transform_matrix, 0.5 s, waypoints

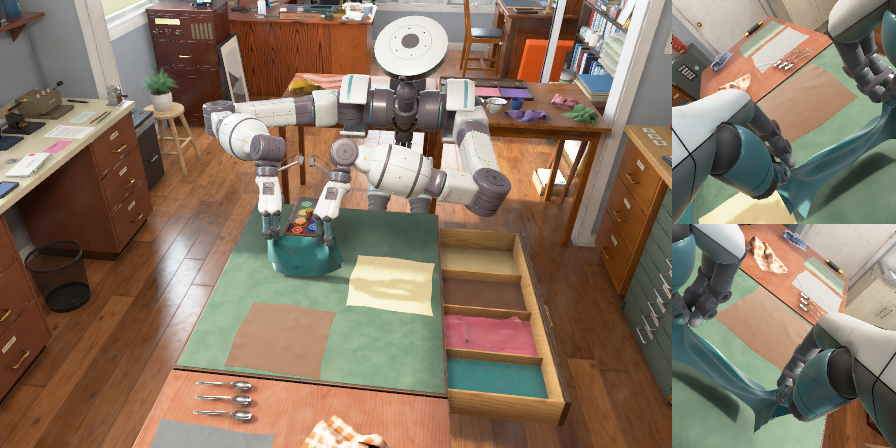R 711 -358 957, -1 0 -100, 99 12 -1, 0, tips 22 57 150, 25 74 154, 6 65 151. L 716 -199 958, 0 0 -100, -99 11 0, 0, tips 17 -56 150, 31 -66 153, 5 -70 153. Base. Camera 1984 13 1849, -83 -12 -55, -14 99 0
right matrix: -0.118 0.993 -0.014 0.711 0.993 0.118 0.000 -0.358 0.002 -0.014 -1.000 0.957; gripper: 0.000; thumb: 0.022 0.057 0.150; index: 0.025 0.074 0.154; middle: 0.006 0.065 0.151
left matrix: -0.111 -0.994 -0.005 0.716 -0.994 0.111 0.001 -0.199 -0.001 0.005 -1.000 0.958; gripper: 0.000; thumb: 0.017 -0.056 0.150; index: 0.031 -0.066 0.153; middle: 0.005 -0.070 0.153
base: 0.000 0.000 0.000

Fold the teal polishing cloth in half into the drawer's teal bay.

right matrix: -0.119 0.993 -0.010 0.717 0.993 0.119 -0.004 -0.355 -0.003 -0.010 -1.000 0.977; thumb: 0.027 0.084 0.137; index: 0.029 0.047 0.144; middle: 0.007 0.061 0.149
left matrix: -0.115 -0.993 0.005 0.715 -0.993 0.115 0.001 -0.196 -0.001 -0.005 -1.000 0.978; thumb: 0.026 -0.084 0.136; index: 0.029 -0.047 0.144; middle: 0.007 -0.061 0.149
